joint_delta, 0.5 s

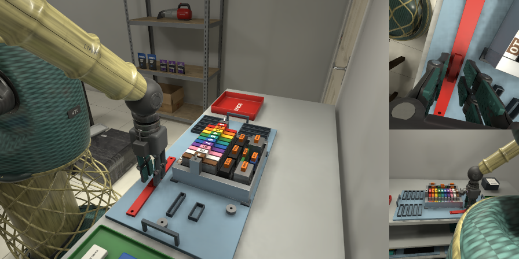R joints 143 30 32 131 -63 -47 163, 542 -143 930, -1 0 -100, 99 -11 -1, 26. Torso joints 581. Base. Camera 785 -605 1372, -22 83 -51, 97 25 -1

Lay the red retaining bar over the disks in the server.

R498485486502496523504500 B500500500
